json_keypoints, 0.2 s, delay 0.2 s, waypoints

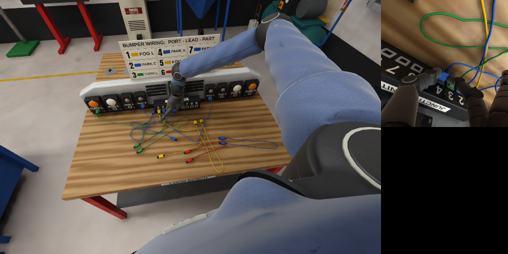R 849 -347 905, 26 1 -96, -17 98 -3, 66, tips 0 -17 179, 15 126 155, -15 15 180. Base. Head -30 53. Camera 121 -46 1752, 52 -30 -80, -51 -86 0
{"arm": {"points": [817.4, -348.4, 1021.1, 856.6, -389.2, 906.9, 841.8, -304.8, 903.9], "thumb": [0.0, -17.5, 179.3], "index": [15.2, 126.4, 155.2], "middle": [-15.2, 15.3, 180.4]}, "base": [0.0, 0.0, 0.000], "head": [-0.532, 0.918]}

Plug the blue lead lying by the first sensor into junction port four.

{"arm": {"points": [822.2, -348.8, 1019.4, 860.2, -382.7, 905.1, 848.0, -312.8, 902.4], "thumb": [0.0, -11.0, 170.3], "index": [15.2, 125.4, 156.2], "middle": [-15.2, 11.0, 174.8]}, "base": [0.0, 0.1, 0.000]}
